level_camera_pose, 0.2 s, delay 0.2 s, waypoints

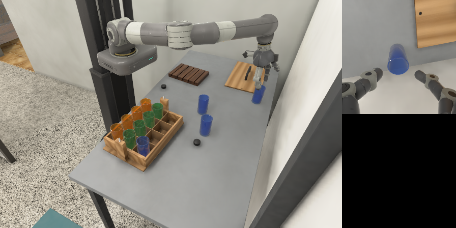R 471 610 952, 20 98 -8, 64 -6 77, 65, tips 0 -45 175, 30 125 157, 0 43 178, -30 125 157. Base. Camera 741, 0 66 75, 100 0 0
R618653488520598492564494577065t500500500i500500500m500500500r500500500 B500500500

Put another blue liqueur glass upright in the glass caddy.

R618659488520598492564493577065 B501500500
